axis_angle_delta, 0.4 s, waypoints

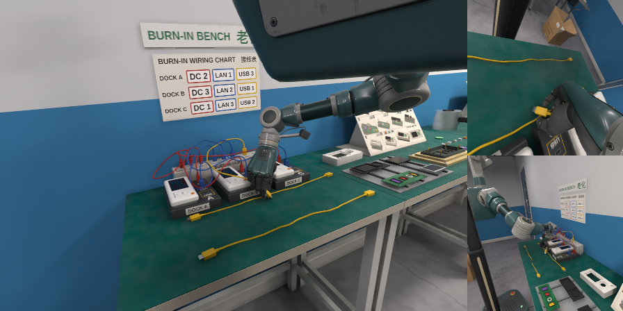R 379 -267 24, 13 -11 -99, -33 93 -15, 13, tips 15 27 124, 15 67 125, 7 44 74, -10 40 66, -21 39 60. Base. Camera -6 211 345, 70 -64 -31, -69 -72 -7

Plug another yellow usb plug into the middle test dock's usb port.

position: 0.2 0.1 -0.2; rotation: -0.63 0.75 0.19 5.8; gripper: 1.3; thumb: 0.0 0.2 0.0; index: 0.0 -0.1 0.0; middle: 0.0 0.1 -0.1; ring: 0.0 0.0 0.0; little: 0.1 0.0 -0.1
base: 0.0 0.0 0.0
